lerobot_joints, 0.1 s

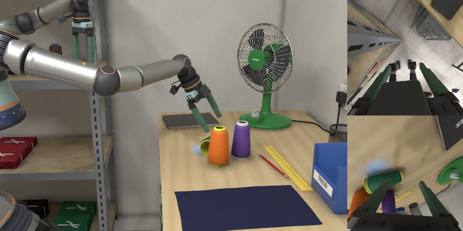R joints 60 51 -47 55 -135 73 -95, 590 -562 81, 35 -33 -88, 94 12 32, 80. L joints 97 -5 -69 68 89 -111 74, 431 -64 268, 0 0 -100, 0 -100 0, 80. Torso joints 307. Camera -412 -1284 495, 71 64 -30, 67 -74 0
{"right_j1.pos": 60.4, "right_j2.pos": 50.9, "right_j3.pos": -47.0, "right_j4.pos": 55.3, "right_j5.pos": -134.6, "right_j6.pos": 72.9, "right_j7.pos": -95.2, "right_grip.pos": 100, "left_j1.pos": 96.7, "left_j2.pos": -5.3, "left_j3.pos": -69.4, "left_j4.pos": 67.7, "left_j5.pos": 88.7, "left_j6.pos": -111.0, "left_j7.pos": 74.0, "left_grip.pos": 100, "t1.pos": 306.7}

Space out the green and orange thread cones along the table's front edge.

{"right_j1.pos": 60.2, "right_j2.pos": 51.1, "right_j3.pos": -45.9, "right_j4.pos": 55.4, "right_j5.pos": -134.6, "right_j6.pos": 74.9, "right_j7.pos": -88.0, "right_grip.pos": 100, "left_j1.pos": 96.7, "left_j2.pos": -5.3, "left_j3.pos": -69.4, "left_j4.pos": 67.7, "left_j5.pos": 88.7, "left_j6.pos": -111.0, "left_j7.pos": 74.0, "left_grip.pos": 100, "t1.pos": 306.7}
